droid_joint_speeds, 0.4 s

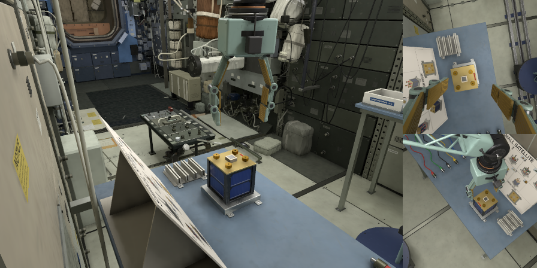R joints 18 39 87 -1 54 91, 841 -273 1077, 0 -2 -100, -95 32 -1, 118. Torso joints 152. Camera 1262 250 1327, -45 -79 -42, -87 50 -1

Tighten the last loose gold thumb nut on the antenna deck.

[0.02, -0.04, 0.03, 0.04, -0.01, -0.14, 0.32, 0.000]
